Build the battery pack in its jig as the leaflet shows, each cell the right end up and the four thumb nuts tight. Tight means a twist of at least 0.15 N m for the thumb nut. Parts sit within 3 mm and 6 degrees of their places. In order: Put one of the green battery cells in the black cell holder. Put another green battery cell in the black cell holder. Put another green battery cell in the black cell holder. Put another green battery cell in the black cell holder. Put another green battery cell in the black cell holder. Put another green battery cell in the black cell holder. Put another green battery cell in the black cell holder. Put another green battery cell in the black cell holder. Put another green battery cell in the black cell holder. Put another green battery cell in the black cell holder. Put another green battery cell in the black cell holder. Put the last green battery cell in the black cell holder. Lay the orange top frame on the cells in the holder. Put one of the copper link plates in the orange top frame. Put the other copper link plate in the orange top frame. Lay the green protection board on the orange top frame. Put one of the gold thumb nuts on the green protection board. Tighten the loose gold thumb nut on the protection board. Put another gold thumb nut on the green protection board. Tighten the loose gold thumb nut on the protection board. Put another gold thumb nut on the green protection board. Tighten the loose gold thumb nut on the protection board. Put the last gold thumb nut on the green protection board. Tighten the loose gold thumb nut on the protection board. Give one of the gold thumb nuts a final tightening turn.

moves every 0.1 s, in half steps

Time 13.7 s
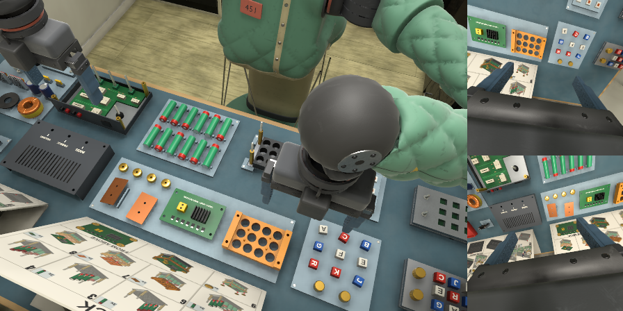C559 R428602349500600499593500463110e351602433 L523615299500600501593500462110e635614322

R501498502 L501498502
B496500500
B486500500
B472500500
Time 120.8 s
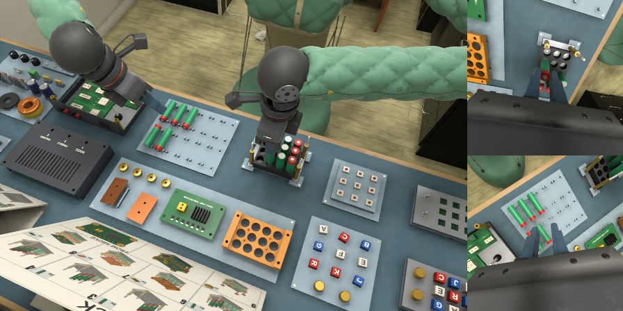C559 R454646374544589509570473434023e374596483 L517651350499600500537501593017e642604369

R477526496487480528500 L501506502
R478524493489480528500 L501502502
R478526493491480527500 L501502502
R481526494490482525500
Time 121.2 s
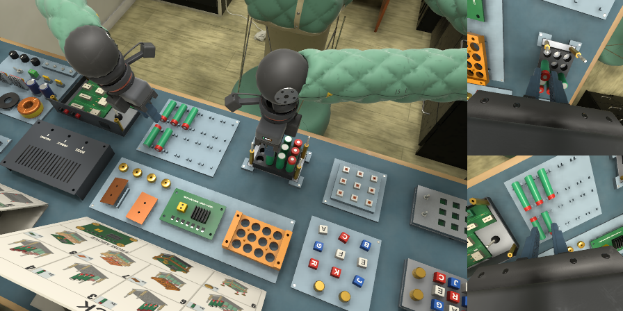C559 R449652373524597507583483447023e376594481 L517653350499600500537501593017e642604369

R482526496489482523500e515492482
R485526495489482523500
R485524495489484523500
R487522494491486521500
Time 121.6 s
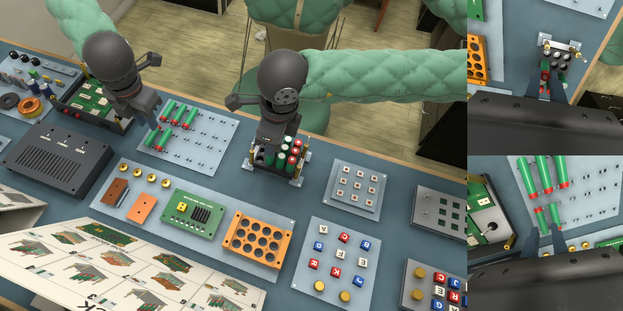C559 R446658371508600502590493458023e377591479 L517652350499600500537501593017e642605369

R488524496492486520500 L501498502
R493524498496490512500
R498522501
R501522502
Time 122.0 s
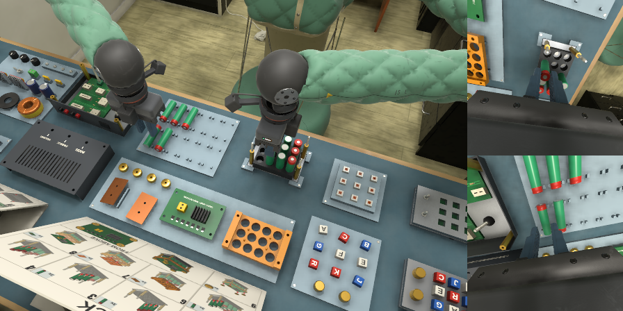C559 R444664370501600499593499463023e378592478 L517653350499600500537501593017e642605369

R503520501
R503518501
R501516502
R501516504
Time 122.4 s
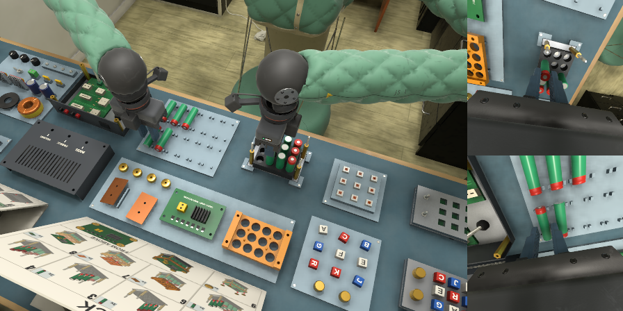C559 R444668370501600499593499463023e378594477 L517653350499600500537501593017e642605369

R501514504
R503512503e506508487
R501510502 Le490498497
hold
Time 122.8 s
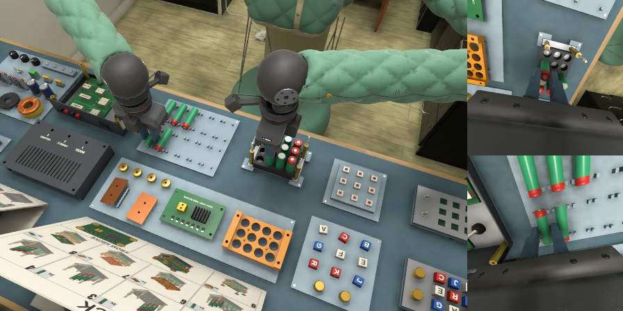C559 R445671371501600499593499463023e378594477 L517653350499600500537501593017e642605369

R501500502
hold
hold
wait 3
L503496501
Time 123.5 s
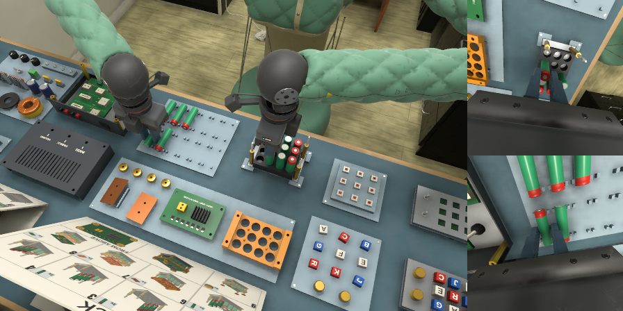C559 R445671371501600499593499463023e378594477 L517653350499600500537501593017e642604369

hold
L501496502
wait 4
L501498502
hold
L501500502
L501502502
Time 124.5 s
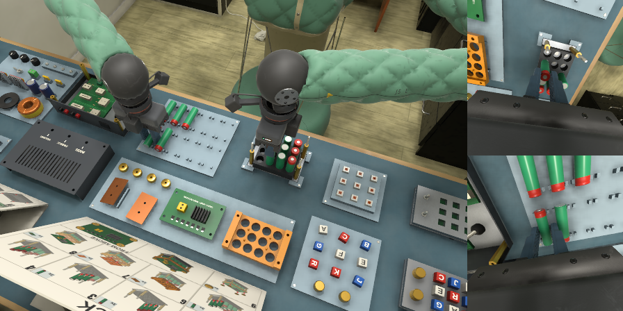C559 R445671371501600499593499463023e378594477 L517653350499600500537501593017e642604369

L501506502
L501506502
L501506502
L501506504
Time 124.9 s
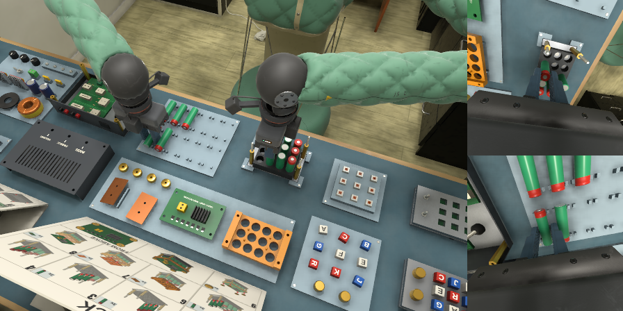C559 R445671371501600499593499463023e378594477 L517655350499600500537501593017e642605369

L501506504
L501506502
L501504502
L499502503
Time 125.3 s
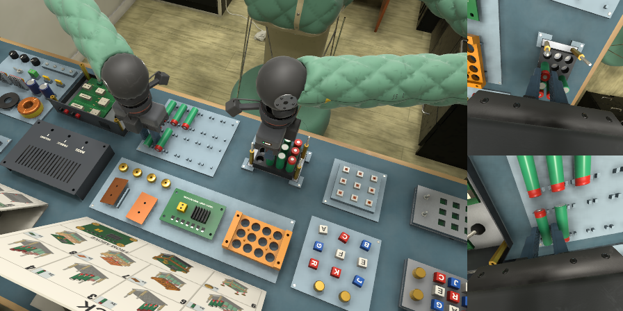C559 R445671371501600499593499463023e378594477 L518656350499600500537501593017e642606369

L499500503
hold
hold
hold
R501496502500500500477 L501496502500500500514
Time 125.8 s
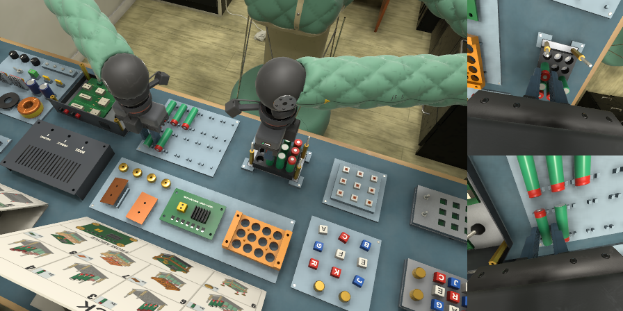C559 R445671371501600499593499463023e378594477 L517657350499600500537501593017e642606369

L501496502500500500507
hold
R501498502 L501498502
hold
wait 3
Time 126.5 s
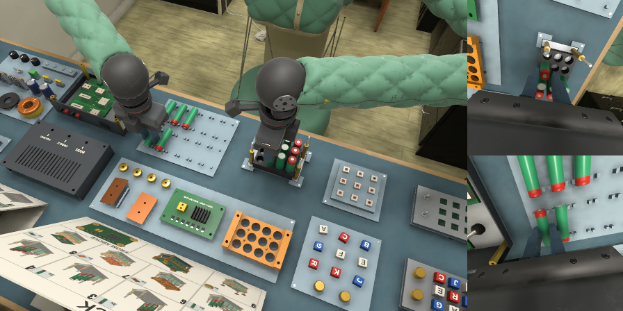C559 R445671371501600500593499463017e378594477 L517657350499600500537500593024e642606369

R501484502 L501490502
R499470503 L500482500
R501460502 L500474500
R501458502500502500500 L501470502
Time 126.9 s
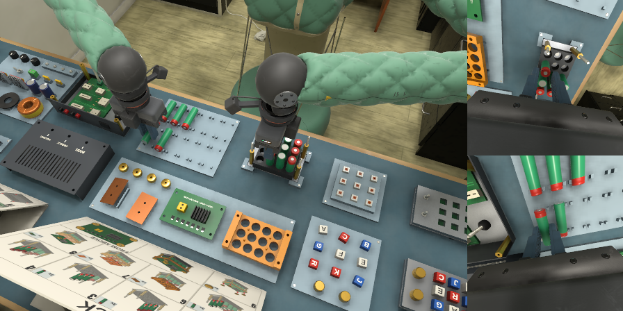C559 R445666371501600499593499463017e378593478 L517653350499600500537500593024e642605369

R506458504502506493500 L501466502
R513458506505512485500 L501464502
R518460508508514480500 L499466503
R520460508509516479500 L499468503500500500508
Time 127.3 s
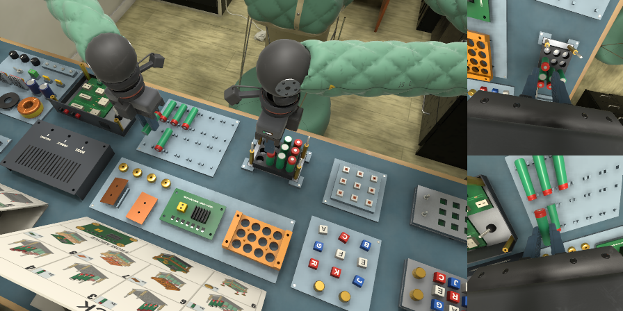C559 R447658372512599503589491455017e377592479 L517647350499600500537501593024e642603369

R522460509511516477500 L501468502
R526458507511518477500e502508493 L503466503
R526458507510518475500 L506466504
R527462509510518475500 L508464504e496486501
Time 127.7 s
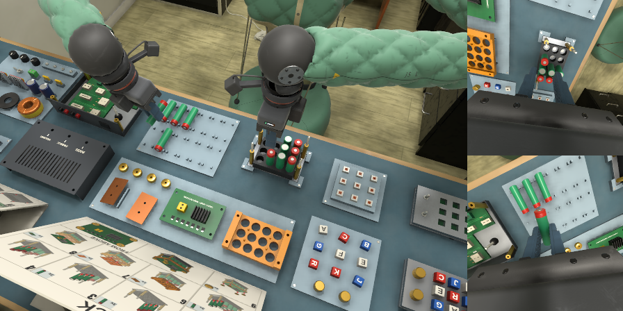C559 R452650373529595508580480443017e376593480 L518641350499600500537501593032e642600370

R529464510510520475500 L508464504
R531466508512520474500 L508464505
R532468505511520472500 L510466505
R534474504510520471500 L510466505
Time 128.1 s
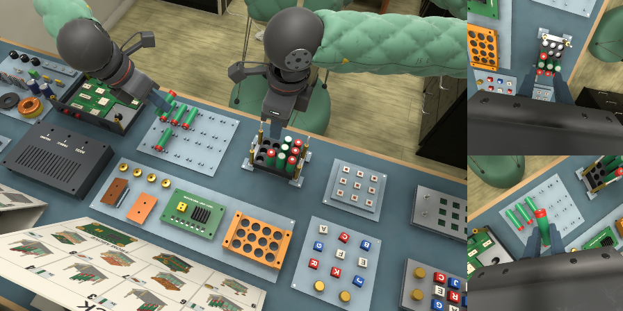C559 R459644374548587510566472430017e375596481 L520634351499600500537501593032e643596371

R535480502510522471500e496526495 L508468505
R540484498512522470500 L508472505
R545486494512522470500 L508476505
R548488493513522472500 L507482506
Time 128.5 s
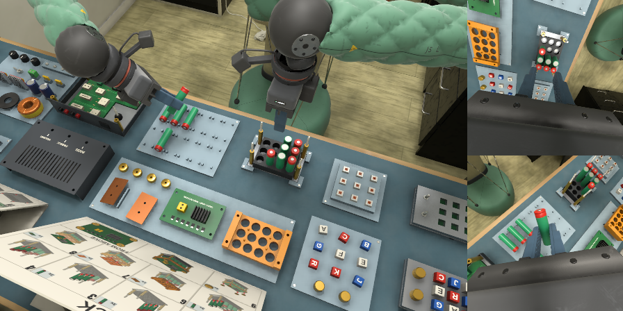C559 R467641373566574508547466419017e373601482 L521629352499600500537500593032e644594371

R552488491512522470500 L505484507
R552486491510522471500e501534487 L500488506
R553488489512522470500 L499492509
R555486488512522470500 L497492510
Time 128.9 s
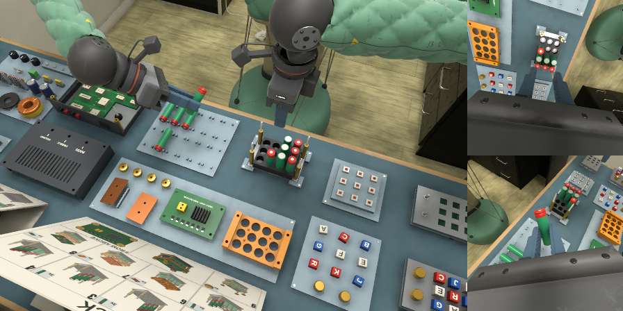C559 R478639371581559502527467410017e373606481 L521627353499600500537501593032e644593372

R557490487512522470500 L497494510
R559488486510524471500e505540485 L495492510
R558488485510522471500 L494492513
R558488485510522471500 L495492510
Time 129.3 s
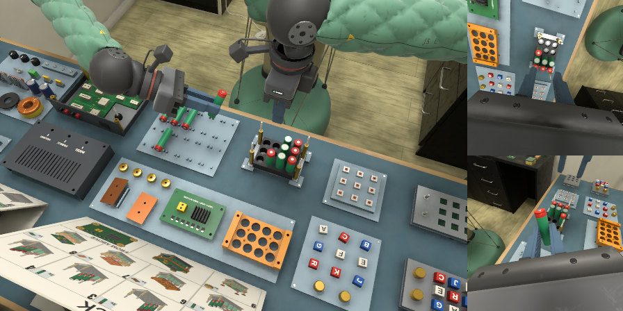C559 R490637368591541493505471404017e373614480 L520626355499600500537500593032e643593372

R558488485511522472500 L495492508
R556490485511522472500e509542479 L495496508
R552490485511520472500 L493496511
R548488484509520473500 L495496508
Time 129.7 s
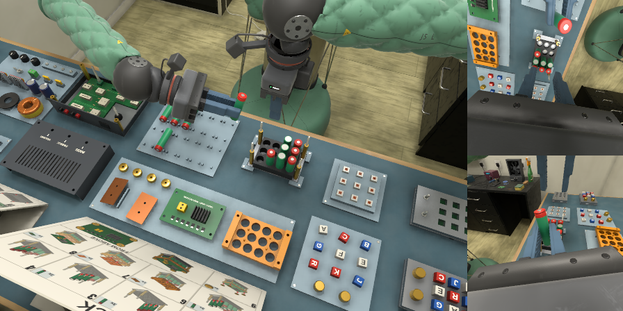C559 R501636364595524482486480403017e374620477 L519625356499600500537501593032e642592371

R546492485510518475500 L496498508
R542490482510518475500 L498494505
R539490485509518478500
R538490488509518478500
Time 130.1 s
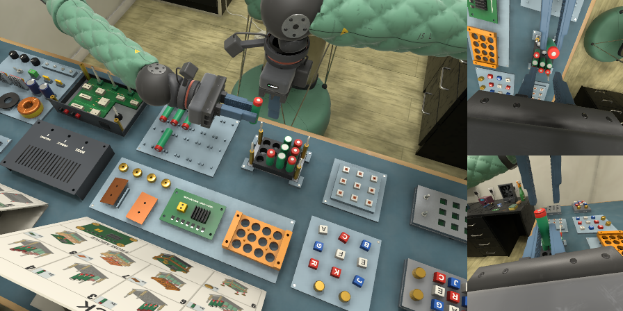C559 R510634361595510470471491405017e376630474 L518625356499600500537500593032e641592371

R533490490508516480500
R528494489508514480500
R526494490
R527496492500504496500e516518475
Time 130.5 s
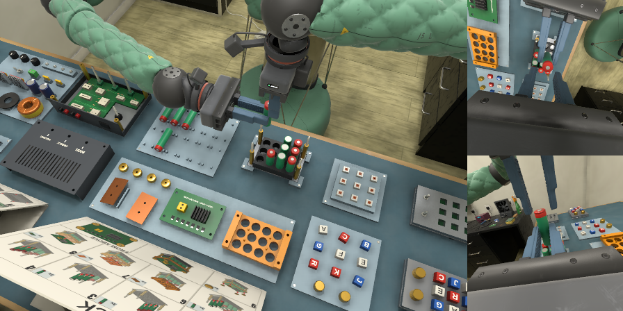C559 R516634358593501463463498407017e379637471 L518625356499600500537500593032e641592371

R523496493 Le491504499
R519498495
hold
L500500504
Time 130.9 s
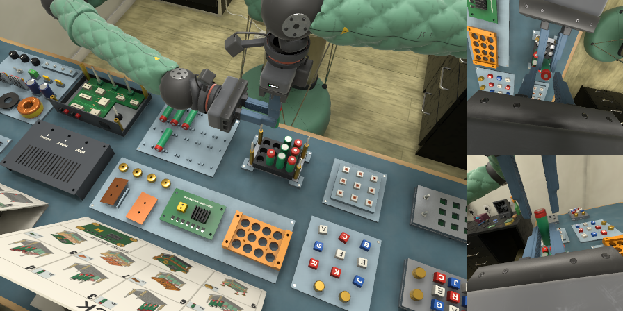C559 R519634357593501463463498407017e381637468 L518625356499600500537500593032e641591372

hold
hold
L499498503
L500500504498500501468
hold
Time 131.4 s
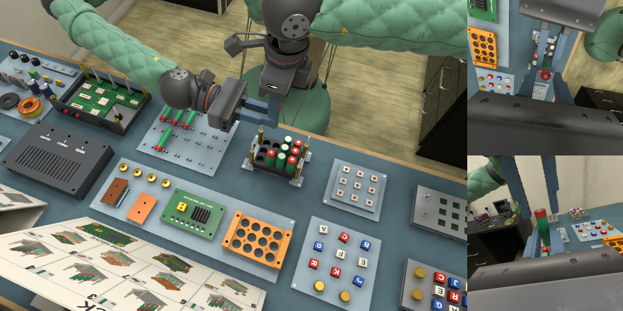C559 R519634357593501463463498407017e381637468 L518626357499600499537501593032e641591372

hold
hold
hold
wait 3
R501498502500500500515
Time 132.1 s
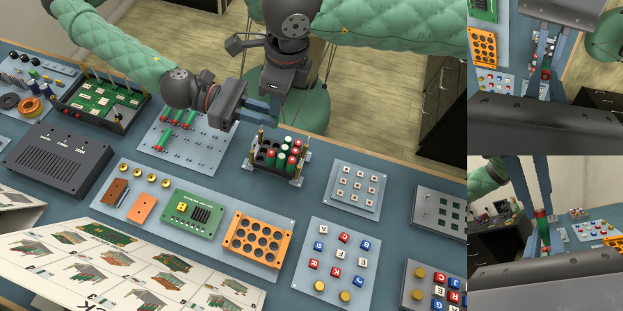C559 R519634357593501463463498407017e381637468 L518626357499600499537501593017e642591372

R501498502500500500506
hold
R501496502
hold
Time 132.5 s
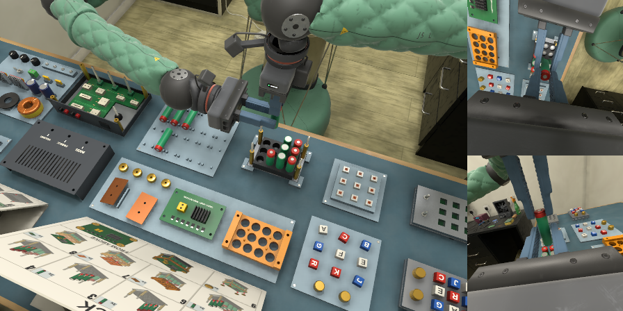C559 R519634357593501463463498407023e381637468 L518626357499600499537501593017e642592372

hold
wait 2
R491496505
R482496509
R475496514 L501500502
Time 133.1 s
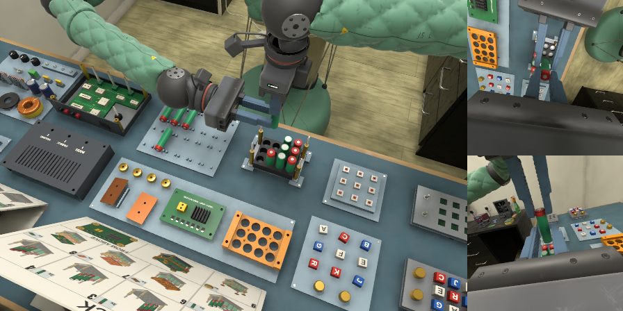C559 R516634358593501463463498407023e380637470 L518626357499600499537501593017e642591372

R470496516 L501502502
R466498517496494508500 L503504501
R467500519493486515500 L504502499
R468500518491484521500e492460507 L504504499
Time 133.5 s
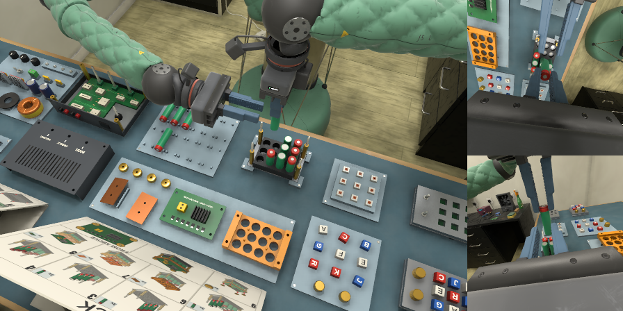C559 R510634361595506468469493405023e376634474 L519627356499600499537501593017e642592372

R467504519491482522500 L506506498
R467502519490482525500 L506508500
R466504517489480528500 L506508500
R465502515489480528500 L504506500
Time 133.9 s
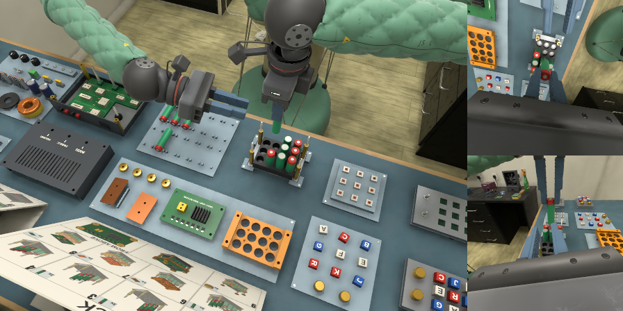C559 R502635364595521479483481403023e375624477 L520629356499600499537501593017e643593372

R463504516489478528500 L504508499
R461504517489478528500 L503512501
R459504515489478528500e506462493 L501516502
R459504515488478530500 L501520502
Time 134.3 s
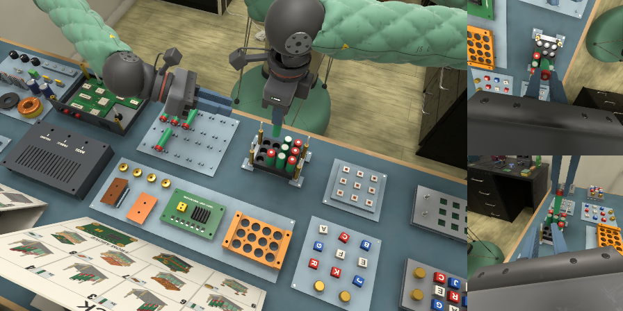C559 R493637367592539492503472404023e374616477 L520633356499600499537501593017e644595371

R458504514486478531500 L501524502e493516492
R460504513488478530500e510468486 L500524500
R457506512489476532500 L501528502
R460514513489476532500 L501534502
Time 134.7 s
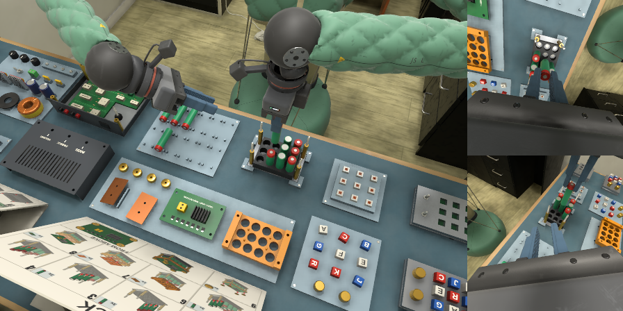C559 R484639369582558502526466410023e375607477 L520639355499600499537501593017e644598371

R461506510487476533500 L499528503
R461506510487476533500 L500528504
R461504510487476533500 L500526504
R463506510489476532500e516468486 L501526502
